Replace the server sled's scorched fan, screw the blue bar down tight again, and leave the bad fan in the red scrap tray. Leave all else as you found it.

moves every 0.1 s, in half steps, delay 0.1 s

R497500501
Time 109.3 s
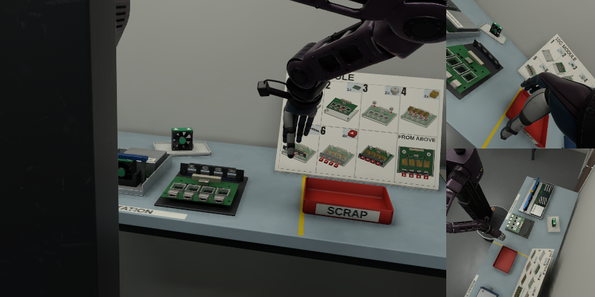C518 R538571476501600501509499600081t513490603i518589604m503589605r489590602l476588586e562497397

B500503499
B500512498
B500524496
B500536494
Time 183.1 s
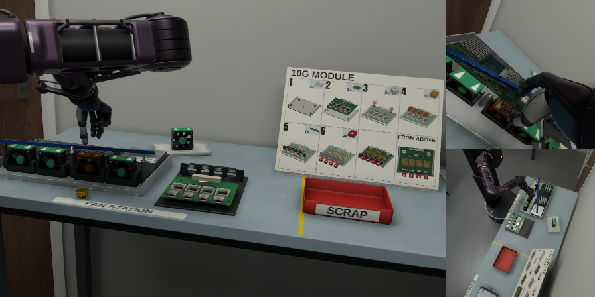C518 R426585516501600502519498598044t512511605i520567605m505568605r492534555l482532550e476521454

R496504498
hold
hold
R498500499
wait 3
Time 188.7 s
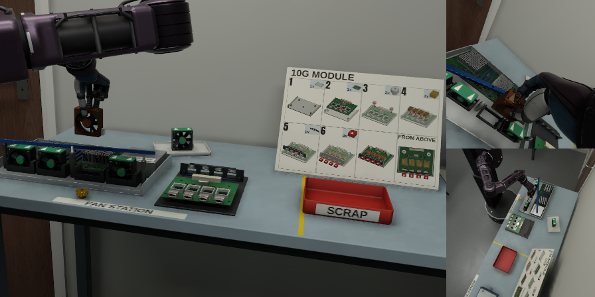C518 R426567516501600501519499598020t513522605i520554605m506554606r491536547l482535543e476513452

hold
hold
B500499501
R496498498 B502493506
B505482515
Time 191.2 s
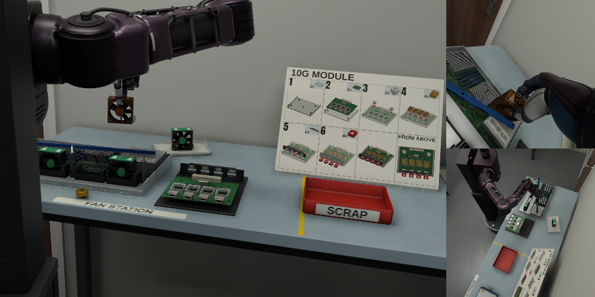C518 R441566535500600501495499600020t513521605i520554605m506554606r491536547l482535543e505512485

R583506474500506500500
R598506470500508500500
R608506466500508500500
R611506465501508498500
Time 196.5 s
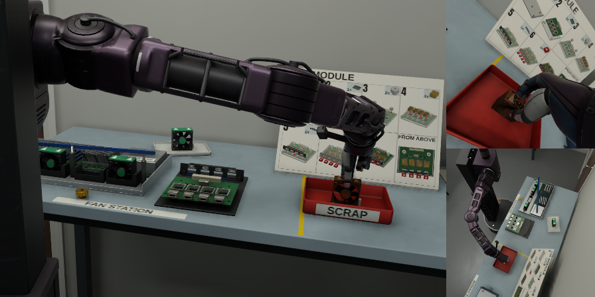C518 R576596496501600501528499596026t512518605i520557605m506557606r491536547l482535543e526535426

Rt500495500r500498505l500499504
Rm500502500r500499503l500499503
hold
Rr500500502l500500501
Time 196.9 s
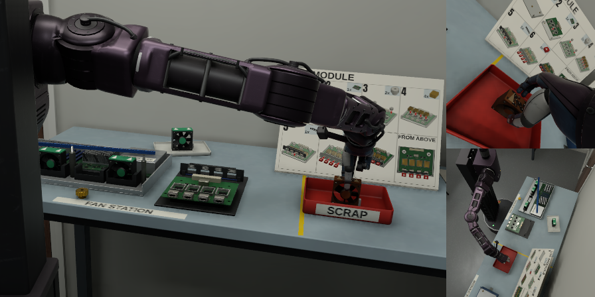C518 R577597496501600501528499596045t512510604i520568605m506568605r491534551l482533547e526535426

Rl500500501
Rl500500501
Rr500500502l501500501
Rl501500501
Rr500500502l501500501
R496488500l500500501
R496470500l500500501
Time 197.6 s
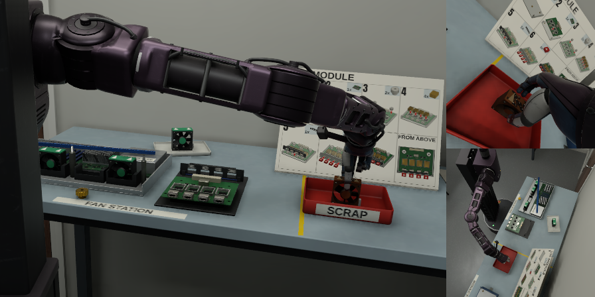C518 R577596496501600501528499596045t512511605i520568605m506568605r492534555l482533549e526535426

R487456505e500500489
R475448518
R454442532
R433442545
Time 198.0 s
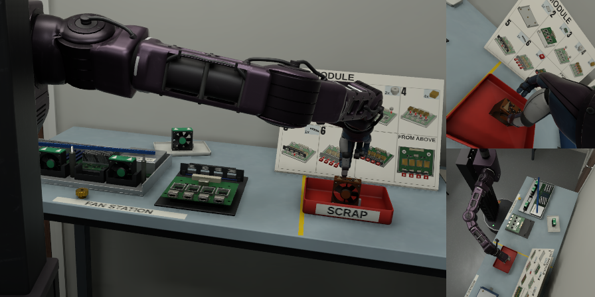C518 R574588498501600501528499596045t512511605i520568605m506568605r492534555l482533550e526535424

R412450549
R398468546
R388484539
R385494536e500500500
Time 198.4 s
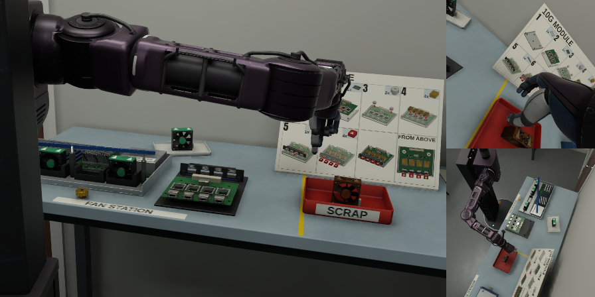C518 R556579507502600501528499596045t512511605i520568605m506568605r492534555l482533550e526532421

R385498536e502502512
R385498536e503496519
R385500536e504492526
R386498534
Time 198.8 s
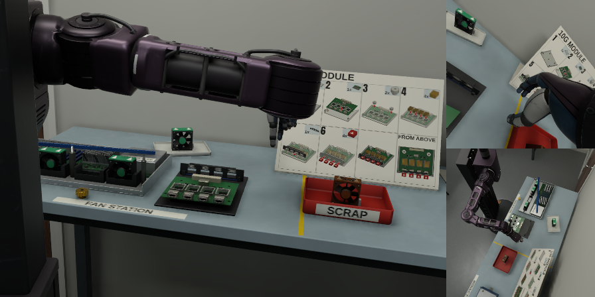C518 R533579514502600501528499596045t512511605i520568605m506568605r492534555l482533550e526531422

R383500535
R382502532
R382500532
R382500532
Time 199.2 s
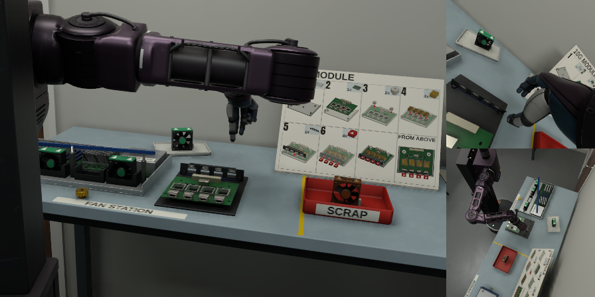C518 R510579521502600501528499596045t512511605i520568605m506568605r492534555l482533550e527528432

R387500535
R386502538499498502500
R393502548499494502500e470472607
R403502565500488500500e462472610
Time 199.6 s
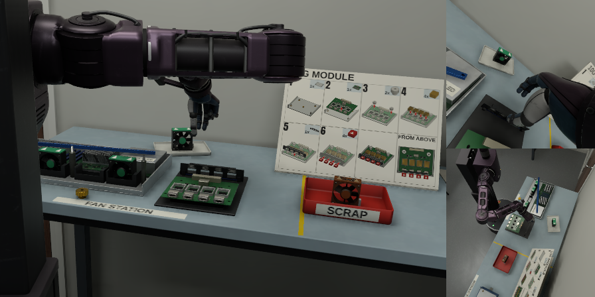C518 R487579528501600501528499596045t512511605i520568605m506568605r492534555l482533550e525524451

R426502586500482500500e458474599
R452504603500474500500e454482587
R476504613502470501500e456488573
R494506617502466501500e455496565
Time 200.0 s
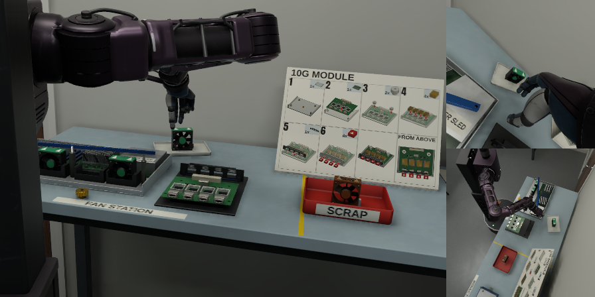C518 R473580546501600500513500599045t512511605i520568605m506568605r492534555l482533550e516518472

R503506614502466501500e452500562
R506506613502466501500e444506565
R505506600504470502500e445512557
R506508583504476500500e449522548
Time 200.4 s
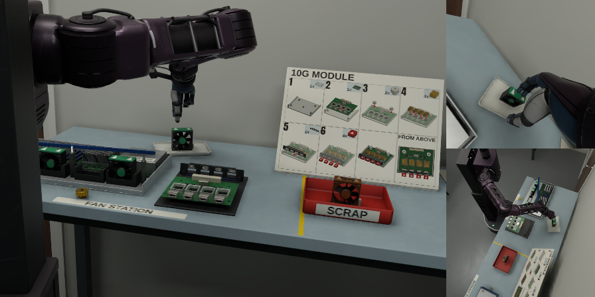C518 R473582569500600499490501600045t512511605i520568605m506568605r492534555l482533550e505518486

R505512559504482500500
R505516530503490499500
R503514512
R501508503
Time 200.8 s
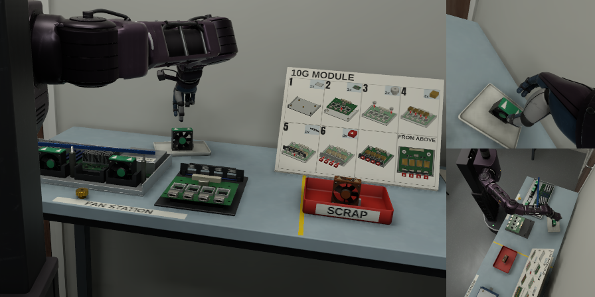C518 R473585580500600500479500598045t512511605i520568605m506568605r492534555l482533550e496523494

R502502501
R500500500
hold
R499500497500498500500
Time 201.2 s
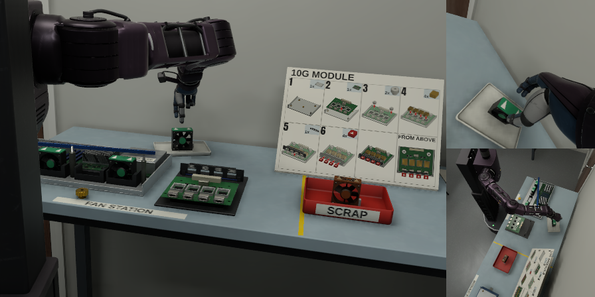C518 R473586580500600501479499598045t512511605i520568605m506568605r492534555l482533550e496524494

hold
R499498497500500500500
hold
hold
hold
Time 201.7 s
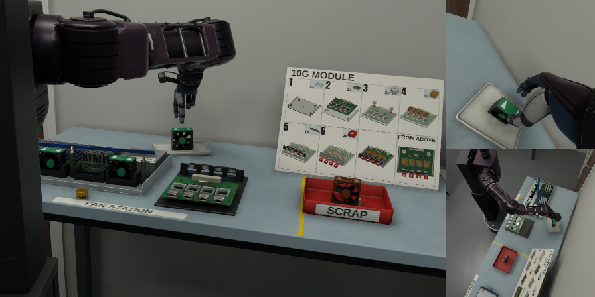C518 R474586580500600501479499598045t512511605i520568605m506568605r492534555l482533550e496524495

hold
R500498496
hold
hold
R499498497
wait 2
R503514499
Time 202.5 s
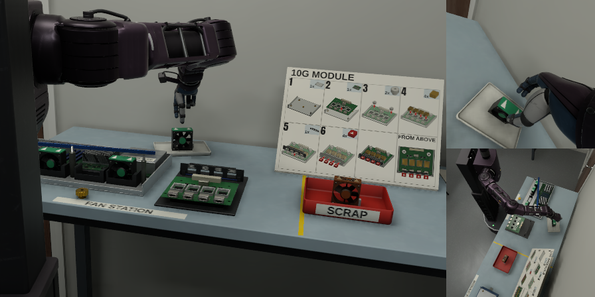C518 R474586580500600501479499598045t512511605i520568605m506568605r492534555l482533550e496524494

R506528501
R506532502500498500500
R502526501
R498522499
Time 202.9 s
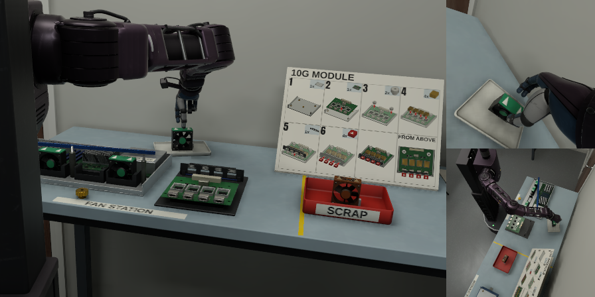C518 R475591581500600501479499598045t512511605i520568605m506568605r492534555l482533550e495527495

R499520497
R498516499
R499514497
R499508497
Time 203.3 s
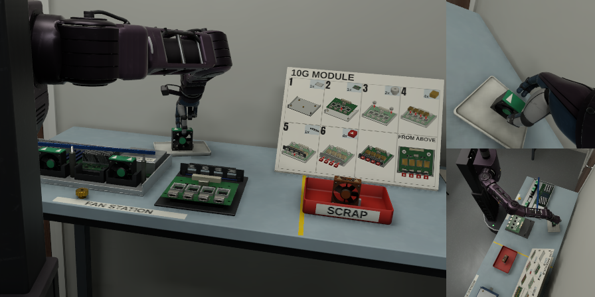C518 R475595581500600501478499598045t512511605i520568605m506568605r492534555l482533550e494530495

R499502497
hold
Rt501505500i500495500m500495500
hold
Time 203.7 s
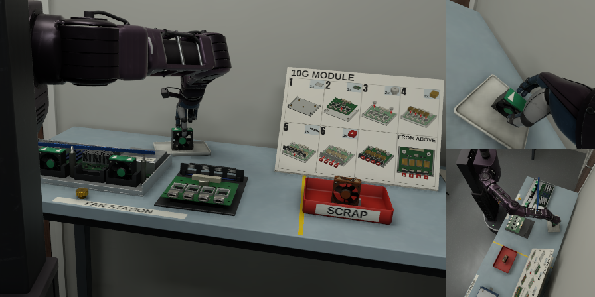C518 R475597581500600501478499598045t512511605i520568605m506568605r492534555l482533550e494531495

Rt500505500i500495500m500495500
Rt500505500i500495500m500495500
Rt500504500i500495500m500495500
Rt500505500i500496500m500495500
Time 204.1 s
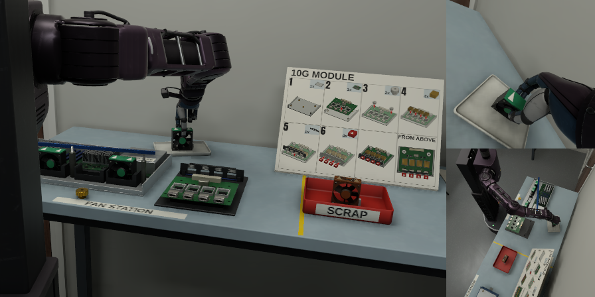C518 R475597581500600501478499598032t513517605i520561605m506561605r492534555l482533550e494531495

Rt500505500i500496500m500495500
Rt500505500i500496500m500495500
Rt500505500i500496500m500495500
Rt500500499i500495500m499500500
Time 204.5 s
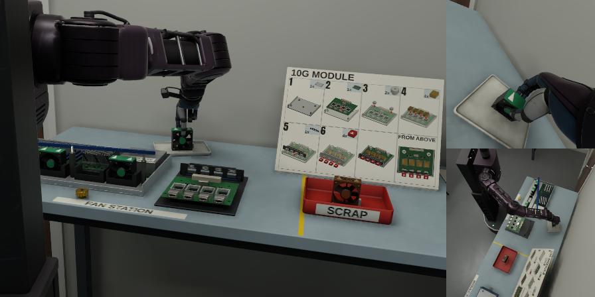C518 R475597581500600501478499598023t513521605i520557605m506556605r492534555l482533550e494531495

Rt500506499i499499500m499498499
Rt501513497i499496499m499495498r500500498l500500498
Rt502520494i498494498m500492497
Rt502519494i499492497m500491496r500500497l501500498
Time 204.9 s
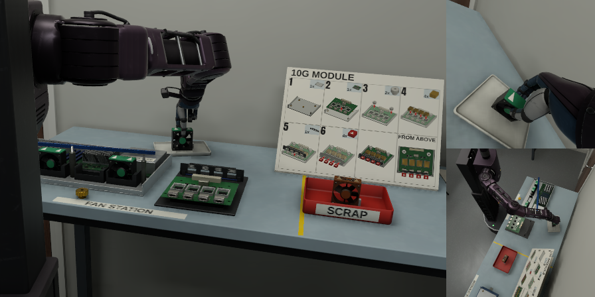C518 R475597581500600501478499598021t513522605i520556606m505556605r492534554l482533549e494531495

Rt502519494i499490497m500490496l501501498
Rr500500498
Rt501518494r500500498l500500498
Rr500500498l500500498
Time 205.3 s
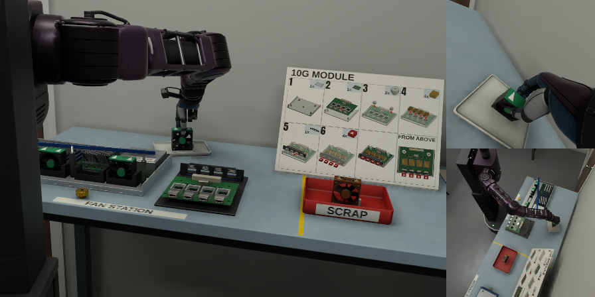C518 R475597581500600501478499598020t513523604i520556605m505556605r492534552l482533547e494531495

hold
Rr500500498l500500498
R498492499
R499482497
R497470497r500501498l500501499
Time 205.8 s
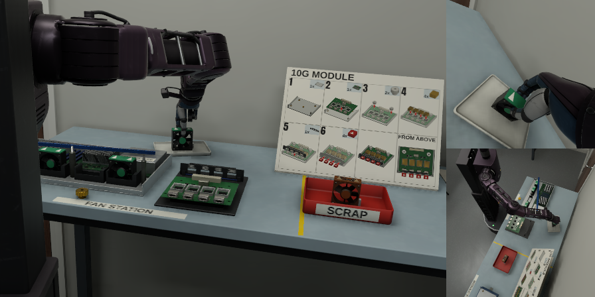C518 R475596581500600501478499598020t513523604i520556605m505556605r492534549l482533544e494531495

R496462494
R494450493
R492432492e515460491
R487418479e522450483
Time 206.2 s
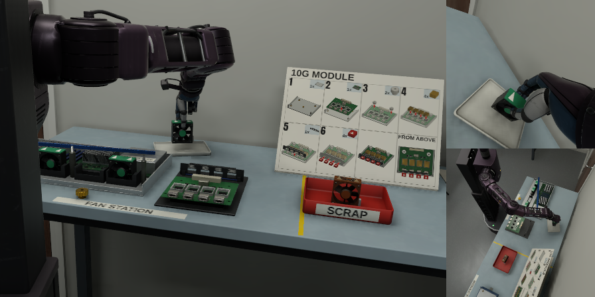C518 R475589580500600501478499598020t513523604i520555605m505556605r492535548l482534543e496527494

R480412459e536444467
R473426432e548452453
R468454408e551460446
R463478393e555480438
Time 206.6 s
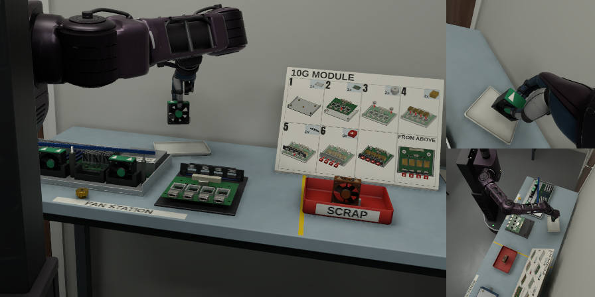C518 R472574573501600501478499598020t513523604i520555605m505556605r492535548l482534543e502516488

R461492388e550492439
R457494392e540498447
R450494394498502499500
R434490409498510499500
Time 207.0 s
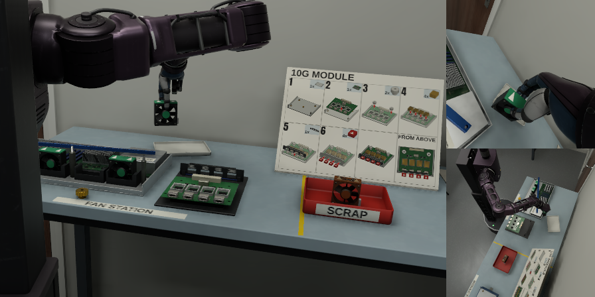C518 R465571552501600502478498598020t512523604i520555605m505556605r492535548l482534543e512513477

R413484433497516501500
R404482466497520501500
R412482493498522499500e442474564
R430486507500518500500e446476555
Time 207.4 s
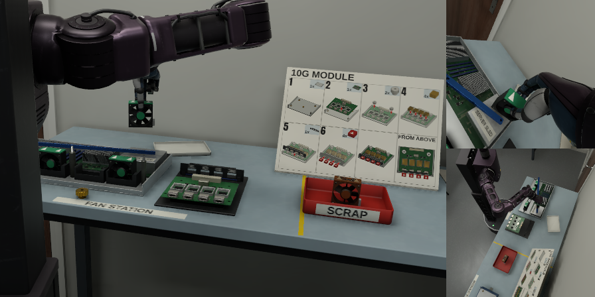C518 R450568538501600501488499599020t512523604i520555605m505556605r492535548l482534543e510511479

R453488508500512500500e460484537
R474494504500506500500e476492520
R487496501
R493498501500502500500
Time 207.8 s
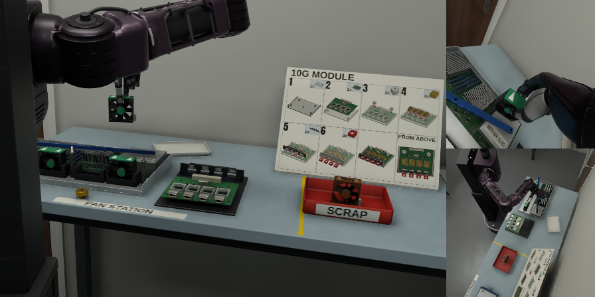C518 R439566540501600501498499600020t512523604i520555605m505556605r492535548l482534543e501508488

hold
R496498498
hold
hold
hold
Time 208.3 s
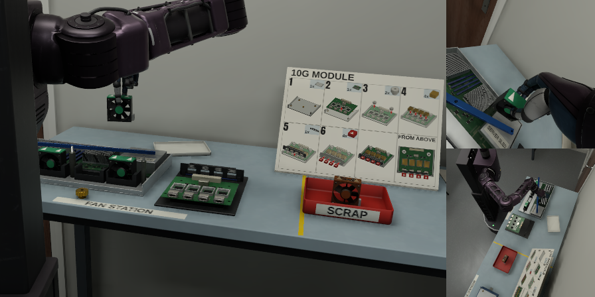C518 R439566540501600501499499600020t512523604i520555605m505556605r492535548l482534543e500507488

B499503497
B494513490
B488528479
B483542468
B480551460
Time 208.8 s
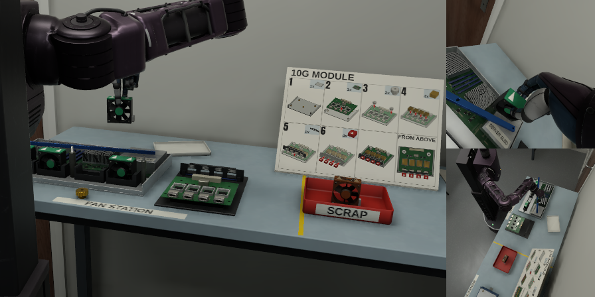C518 R438566537500600500502500600020t512523604i520555605m505556605r492535548l482534543e497507483

B478555457
B478555457
B480550461
B484540469
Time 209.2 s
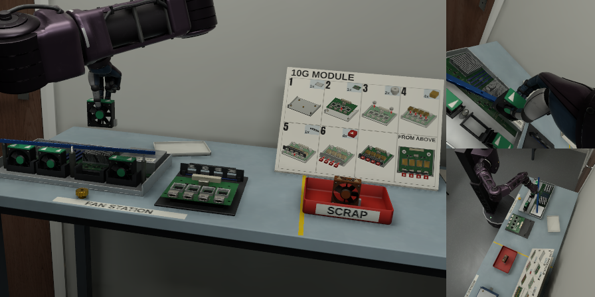C518 R430565523501600501513499599020t512523604i520555605m505556605r492535548l482534543e484507463

B489528478
B495513489
hold
hold
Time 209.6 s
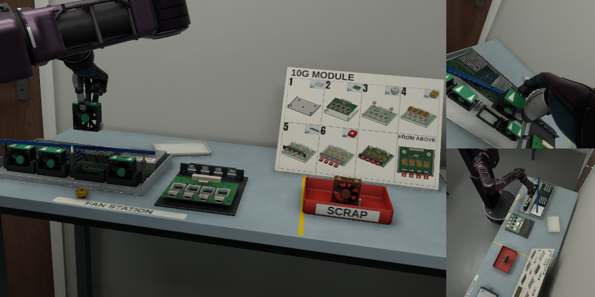C518 R425565515501600501520499598020t512523604i520555605m505556605r492535548l482534543e475507452

hold
hold
hold
R494512498
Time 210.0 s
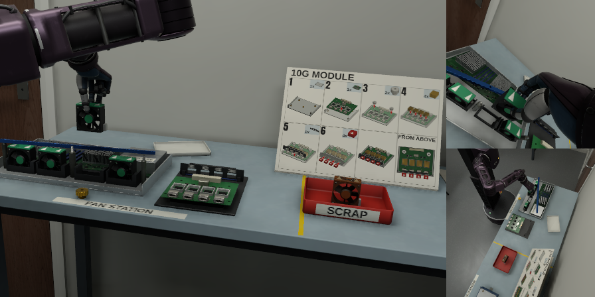C518 R427566516501600501520499598020t512523604i520555605m505556605r492535548l482534543e476507452

R499530497
R499544497
R496548498
R494546498
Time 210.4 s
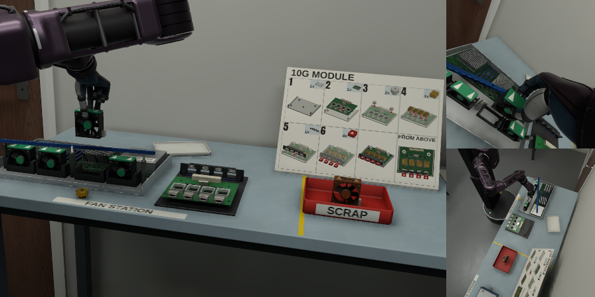C518 R426571515501600501520499598020t512523604i520555605m505556605r492535548l482534543e476510453

R494542498
R496538498
R496538498
R498530499e498512506
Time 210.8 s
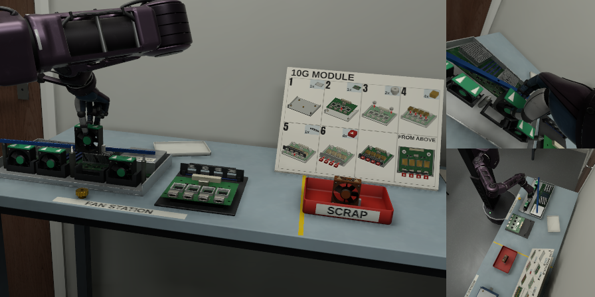C518 R426580515501600500520499598020t512523604i520555605m505556605r492535548l482534543e475515455

R498522499e498504504
R498512499e499504502
hold
R499500497
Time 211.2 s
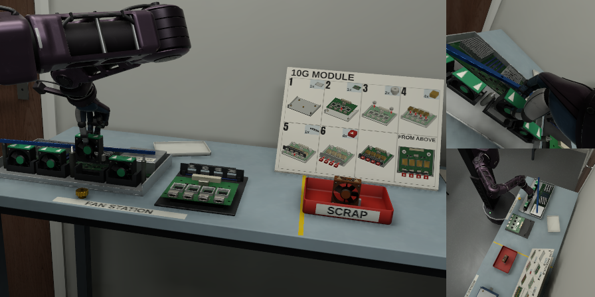C518 R425585515501600501520499598020t512523604i520555605m505556605r492535548l482534543e474517456

hold
hold
hold
R498504499
R499510497502502501500
